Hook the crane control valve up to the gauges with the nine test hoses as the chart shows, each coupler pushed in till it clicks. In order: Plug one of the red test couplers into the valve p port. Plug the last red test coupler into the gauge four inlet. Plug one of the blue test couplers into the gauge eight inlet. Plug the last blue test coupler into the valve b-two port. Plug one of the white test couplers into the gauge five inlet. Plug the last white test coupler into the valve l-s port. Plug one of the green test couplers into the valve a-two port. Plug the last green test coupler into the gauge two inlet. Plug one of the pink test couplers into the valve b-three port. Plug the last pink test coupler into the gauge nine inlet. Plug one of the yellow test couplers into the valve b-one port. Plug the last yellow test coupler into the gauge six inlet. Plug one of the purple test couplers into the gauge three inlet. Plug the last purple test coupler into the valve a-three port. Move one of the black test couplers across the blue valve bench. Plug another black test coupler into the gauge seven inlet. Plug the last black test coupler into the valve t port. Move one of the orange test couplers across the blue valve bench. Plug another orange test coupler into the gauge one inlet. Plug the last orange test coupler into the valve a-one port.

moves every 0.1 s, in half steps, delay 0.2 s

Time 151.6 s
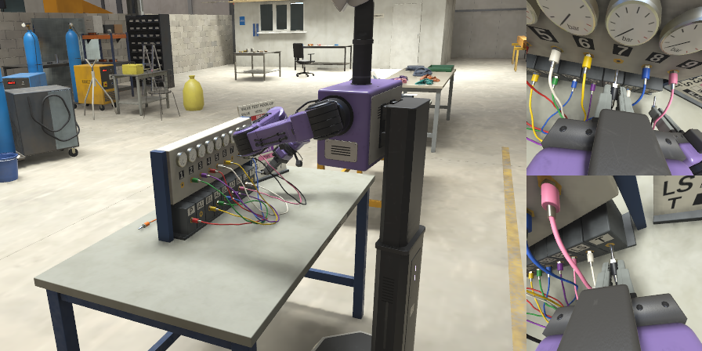C518 R499658757433574508543530585014e602572769 L479634729441577526541500591015e488594632

Re503514499
hold
hold
hold
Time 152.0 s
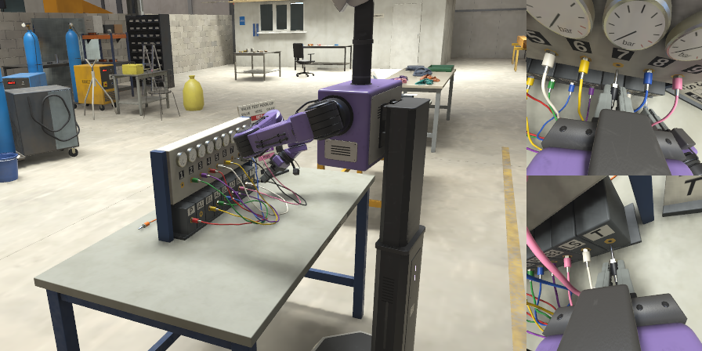C518 R495667754433574507543531585014e598577769 L476637730441577526541500591015e489596632

hold
R494500500 L491500501
R489500503 L486500506
R484500505499498502500 L480500508
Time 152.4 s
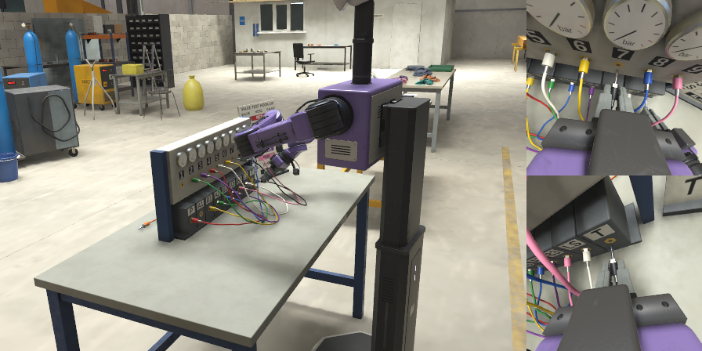C518 R495667754433574507543531585014e599578769 L476637730441577526541500591015e489596632

R483500507 L482500509e505506504
R483500507 L483500507
R486500506 L486500506
R489500503 L491498503
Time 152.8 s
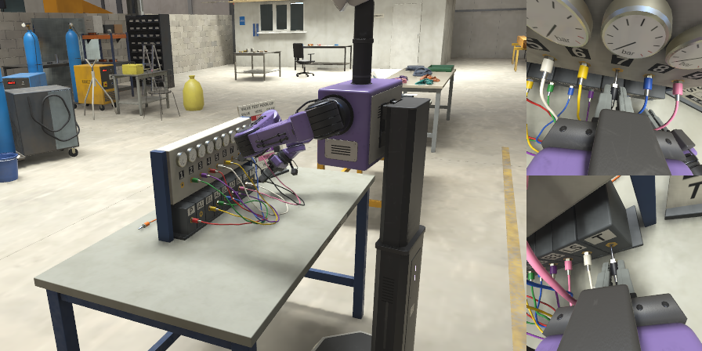C518 R493667755432573506542531585014e597578768 L473637732441577526541500591014e489596632

hold
hold
R496500499 L484498505
R496500501 L469500511
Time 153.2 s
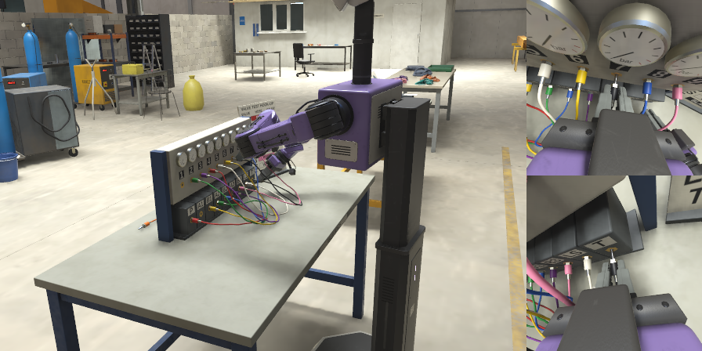C518 R491667756432573507542531585014e595578768 L471637732442577526541500591014e490596633

R493500502 L462500515
R491500501 L463500516
R489500503500500500500 L464500514
R486500504 L472500510
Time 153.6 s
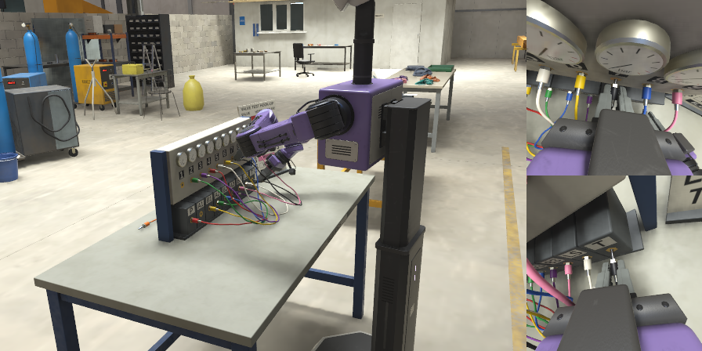C518 R491667756432573506542531585014e594578768 L469637734442577526541500591014e490596634

R480500508 L479500508
R471500512
R466500514 L484500505
R466500514 L489500503
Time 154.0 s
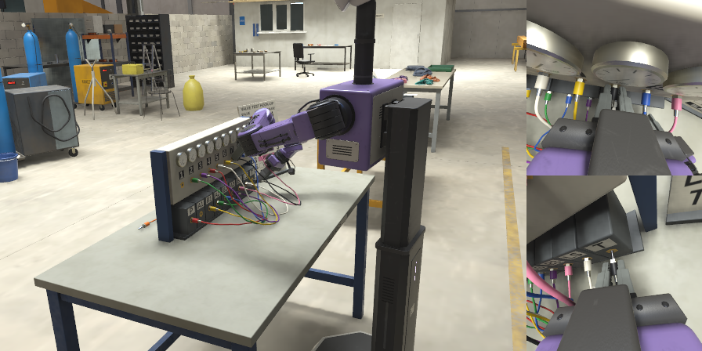C518 R490667756433574507542531585014e593577768 L467637735443578525541500591014e491595635

R466500514 L493500502
R473500512
L494500500
R483500507
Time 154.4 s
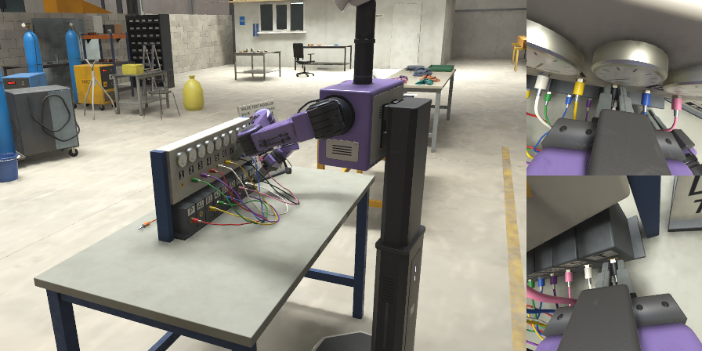C518 R486667758433574506542531585014e589576767 L467637735442577526541500591014e491595635

R488500505
R493500502 L496500501
R498500499 L498500499
R501500498 L501500498
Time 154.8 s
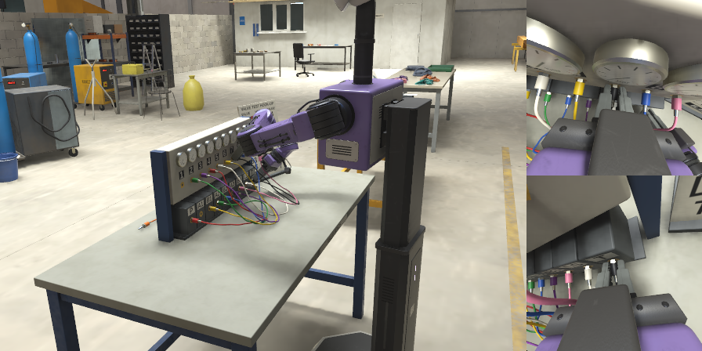C518 R486667758433574506542531585014e588576767 L467637735442577526541500591014e490595634

R503500497 L501502496
hold
hold
hold
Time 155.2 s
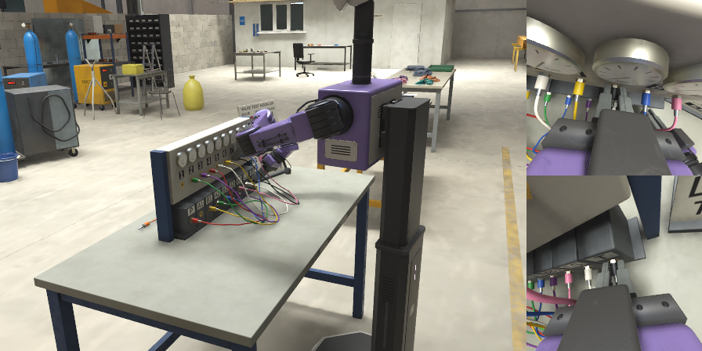C518 R486667758432573507542531585014e590577767 L467637735441577526541500591014e490595634

R501500496 L501500496500498500500
R501500496500500500514 L501500496500498500514
hold
hold
hold
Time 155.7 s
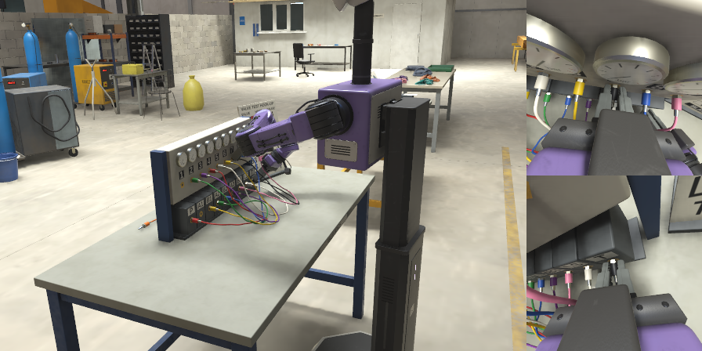C518 R486667758432573507542531585019e590577767 L467637734441576527541500591023e490595634

R504498501 L504498499
R518484504 L514486494e497500497
R538464506 L532470485e491492495
R560432511501500498500 L552450475e484480491
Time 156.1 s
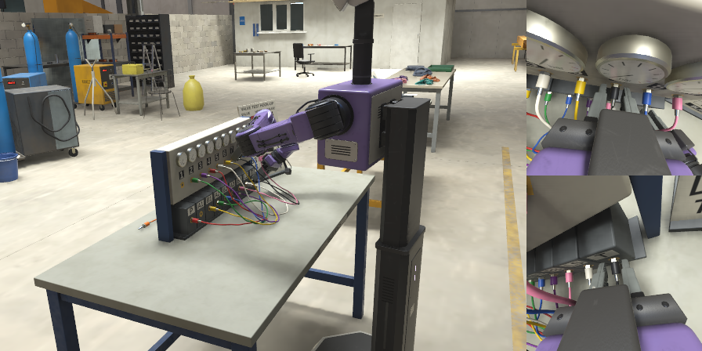C518 R487667757432573507542531585028e591577767 L467637734441576526541500591028e490595634

R574406513501502498500 L567442467500498500500e483470494
R569380520503506497500 L564458464500494500500
R557368525506510496514 L555482461498488499514
R550362527507514492500e575402482 L540498448497482497500
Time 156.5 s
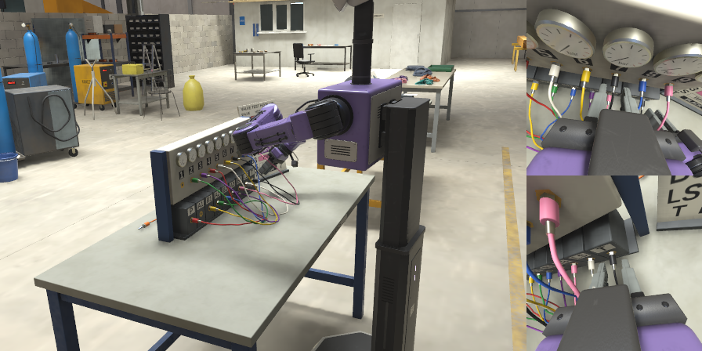C518 R496656759432573507542531585028e601568769 L475629730441576526540500591028e488592632

R553372525507518490500 L528502427496476492500
R560400517504522487500 L512500390496468486500
R563430508501526484500 L498498363495464482500e454484422
R562460503500530481500 L483496345495460477500e452492401
